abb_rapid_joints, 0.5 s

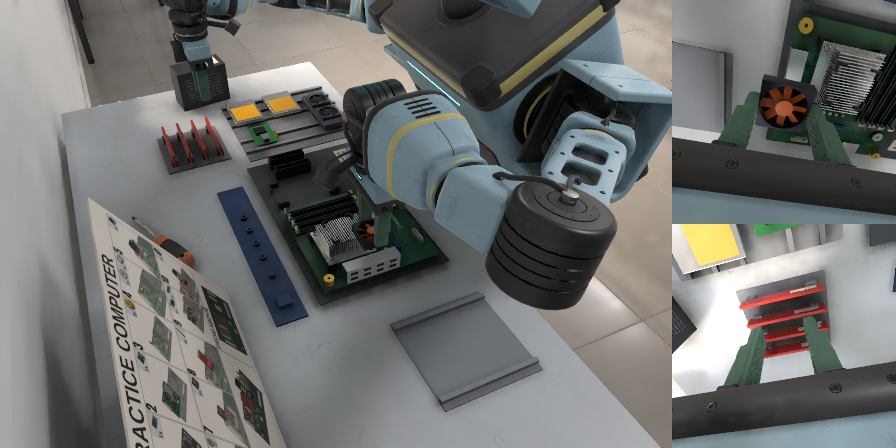R joints 113 66 -70 102 -90 104 -145, 494 -396 142, 0 0 -100, 0 100 0, 40. L joints 137 43 -94 134 103 -87 89, 354 149 140, 0 0 -100, -3 -100 0, 49. Torso joints 357. Base. Camera 659 735 732, -29 -69 -66, -92 40 -2
T_ROB_R: MoveAbsJ [113.3,66.2,-70.1,102.1,-90.0,103.5,-144.6], vmax, fine, tool0;
T_ROB_R: g_MoveTo 40.0;
T_ROB_L: MoveAbsJ [136.6,42.8,-94.3,134.0,103.3,-86.8,88.7], vmax, fine, tool0;
T_ROB_L: g_MoveTo 48.9;
Set_torso [357.3];
Set_base [0.0,0.0,0.0];

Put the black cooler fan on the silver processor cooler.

T_ROB_R: MoveAbsJ [113.9,66.2,-69.8,102.1,-89.7,104.0,-144.6], vmax, fine, tool0;
T_ROB_L: MoveAbsJ [134.3,29.3,-96.4,126.6,99.6,-82.8,96.6], vmax, fine, tool0;
T_ROB_L: g_MoveTo 35.0;
Set_torso [353.5];
